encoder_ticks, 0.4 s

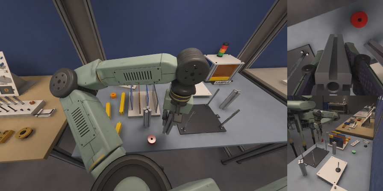R joints -28 105 55 137 54 101 95, 411 -186 142, 0 0 -100, 52 86 0, 30. Torso joints 618. Base. Camera 235 -22 500, 69 -19 -70, -27 -96 0
1724,3238,2674,3603,2661,3202,3123,30,618,0,0,2048

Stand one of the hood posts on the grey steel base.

1776,3321,2636,3487,2600,3225,3071,20,618,0,0,2048
